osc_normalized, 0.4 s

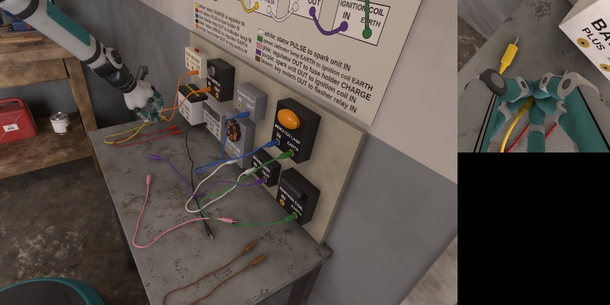R 687 80 51, 55 -6 -83, -36 -92 -17, 9, tips 0 -12 144, 9 -3 143, 5 8 143, -6 14 145, -12 -7 145. Base. Camera 216 -711 553, 59 55 -59, 71 -70 5

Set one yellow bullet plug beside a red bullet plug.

[-0.213, -0.100, 0.004, -0.005, -0.022, -0.054, 1.00, 0.000, 0.000, 0.000, 0.000, 0.000, 0.000, 0.000, 0.000, 0.000, 0.000, 0.000, 0.000, 0.000, 0.000, 0.000, 0.000, 0.000, 0.000]
